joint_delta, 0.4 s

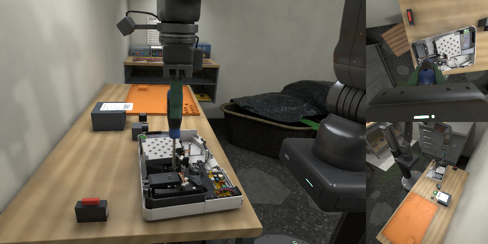R joints -21 31 78 0 71 21, 551 119 226, -1 0 -100, 0 -100 0, 32. Torso joints 490. Camera 566 523 379, -7 -91 -41, -100 6 5

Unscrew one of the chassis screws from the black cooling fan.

R499501503498497001491
